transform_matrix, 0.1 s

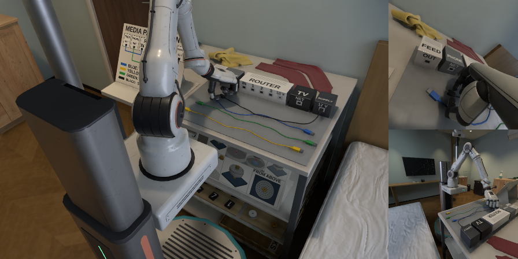R 609 133 7, 4 -2 -100, 90 -44 4, 10, tips 24 44 155, 25 90 157, 9 62 105, -14 57 94, -30 56 85. Base. Camera -374 -469 797, 59 48 -65, 58 -81 -8
matrix: 0.443 0.896 0.035 0.609 0.897 -0.442 -0.023 0.133 -0.005 0.042 -0.999 0.007; gripper: 0.010; thumb: 0.024 0.044 0.155; index: 0.025 0.090 0.157; middle: 0.009 0.062 0.105; ring: -0.014 0.057 0.094; little: -0.030 0.056 0.085
base: 0.000 0.000 0.000

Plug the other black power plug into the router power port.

matrix: 0.405 0.913 0.044 0.610 0.915 -0.404 -0.014 0.136 0.005 0.046 -0.999 0.004; gripper: 0.009; thumb: 0.024 0.045 0.155; index: 0.025 0.089 0.157
